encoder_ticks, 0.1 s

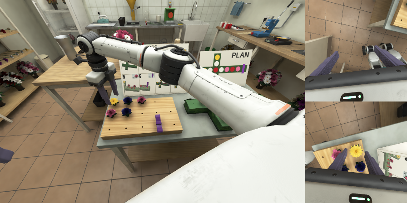R joints 90 -2 -81 45 83 -96 -1, 581 -11 55, 0 0 -100, 73 -69 0, 62. L joints 110 69 -83 119 -70 109 -126, 352 308 175, 0 0 -100, 0 -100 0, 128. Torso joints 356. Base. Head -26 46. Camera 142 -35 429, 62 -30 -73, -44 -90 0
3067,2030,1126,2556,2998,956,2039,62,3299,2836,1107,3403,1247,3286,610,128,356,0,0,2048,1753,2577

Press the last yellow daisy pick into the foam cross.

3043,2033,1121,2563,2984,976,2042,62,3299,2836,1107,3403,1247,3286,610,128,356,0,0,2048,1754,2577
